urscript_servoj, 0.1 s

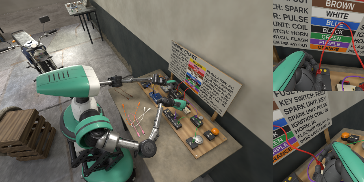R joints 69 36 -60 91 10 -70 129, 724 -171 123, 69 37 -62, 49 -87 4, 0, tips 18 35 106, 19 55 108, 7 45 63, -10 43 56, -22 42 51. L joints 78 7 -57 59 33 -50 82, 746 -66 127, 26 -64 -73, -94 -34 -4, 1, tips 17 -34 107, 18 -56 109, 6 -45 63, -10 -43 56, -22 -41 51. Torso joints 204. Base. Camera 152 -659 984, 26 65 -72, 89 -45 -8
servoj([1.2068, 0.6278, -1.0455, 1.5815, 0.1776, -1.2212, 2.2542]) # right
rq_move(254) # right
set_thumb([0.018, 0.035, 0.106]) # right
set_index([0.019, 0.055, 0.108]) # right
set_middle([0.007, 0.045, 0.063]) # right
set_ring([-0.010, 0.043, 0.056]) # right
set_little([-0.022, 0.042, 0.051]) # right
servoj([1.3558, 0.1216, -0.9933, 1.0370, 0.5709, -0.8741, 1.4345]) # left
rq_move(251) # left
set_thumb([0.017, -0.034, 0.107]) # left
set_index([0.018, -0.056, 0.109]) # left
set_middle([0.006, -0.045, 0.063]) # left
set_ring([-0.010, -0.043, 0.056]) # left
set_little([-0.022, -0.041, 0.051]) # left
set_torso([0.204])
set_base([0.000, 0.000, 0.0000])

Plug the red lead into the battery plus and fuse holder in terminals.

servoj([1.1778, 0.5780, -1.0539, 1.4734, 0.1412, -1.1381, 2.2711]) # right
rq_move(255) # right
set_thumb([0.020, 0.051, 0.098]) # right
set_index([0.024, 0.037, 0.093]) # right
set_ring([-0.010, 0.044, 0.056]) # right
set_little([-0.021, 0.041, 0.051]) # right
rq_move(255) # left
set_thumb([0.020, -0.052, 0.096]) # left
set_index([0.022, -0.037, 0.095]) # left
set_ring([-0.010, -0.042, 0.056]) # left
set_base([0.000, 0.000, -0.0002])
